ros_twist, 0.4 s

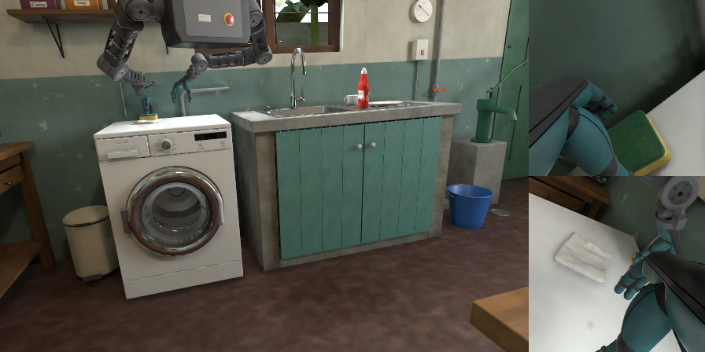R 403 -29 954, 6 4 -100, 78 62 7, 76, tips 15 1 124, 21 92 126, 4 92 125, -12 93 122. L 676 73 891, 0 0 -100, -89 45 0, 90, tips 15 6 124, 21 -100 125, 4 -99 125, -13 -100 121. Base. Camera -1284 661 1023, 78 -56 -28, -59 -80 -5

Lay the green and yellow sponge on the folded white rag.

right_twist: {linear: {x: 0.000, y: 0.000, z: 0.000}, angular: {x: 0.00, y: 0.00, z: 0.00}}
right_gripper: {position: 0.076}
right_thumb: {thumb_x: 0.000, thumb_y: 0.000, thumb_z: 0.000}
right_index: {index_x: 0.000, index_y: 0.000, index_z: 0.000}
right_middle: {middle_x: 0.000, middle_y: 0.000, middle_z: 0.000}
right_ring: {ring_x: 0.000, ring_y: 0.000, ring_z: 0.000}
left_twist: {linear: {x: 0.001, y: -0.002, z: -0.035}, angular: {x: 0.00, y: 0.00, z: 0.00}}
left_gripper: {position: 0.090}
left_thumb: {thumb_x: 0.000, thumb_y: 0.000, thumb_z: 0.000}
left_index: {index_x: 0.000, index_y: 0.000, index_z: 0.000}
left_middle: {middle_x: 0.000, middle_y: 0.000, middle_z: 0.000}
left_ring: {ring_x: 0.000, ring_y: 0.000, ring_z: 0.000}
cmd_vel: {linear: {x: 0.000, y: 0.000}, angular: {z: 0.000}}
